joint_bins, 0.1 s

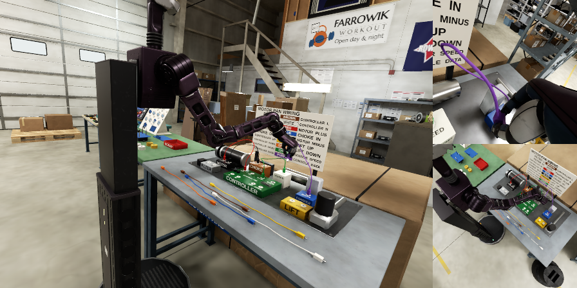R joints 31 2 29 87 -24 -77 36, 558 -381 201, 22 10 -97, 43 -90 1, 2, tips 13 29 104, 14 50 105, 5 38 52, -8 36 47, -18 35 42. Torso joints 883. Base. Camera -330 -875 463, 64 73 -24, 77 -64 8

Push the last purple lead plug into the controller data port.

119 125 120 136 127 131 150 0 128 128 128 128 128 128 128 128 128 128 128 128 128 128 128 128 128 128 128
